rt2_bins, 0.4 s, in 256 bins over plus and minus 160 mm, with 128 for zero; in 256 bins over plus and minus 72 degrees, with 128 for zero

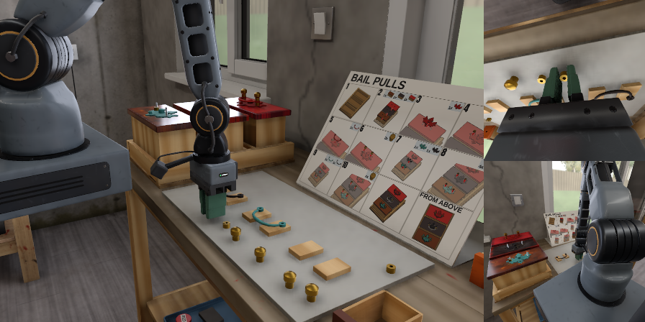R 311 -172 31, 0 0 -100, 12 99 0, 13. Base. Camera -81 -795 376, 56 76 -32, 80 -60 0

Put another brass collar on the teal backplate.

0 136 160 181 128 128 128 255 128 128 128
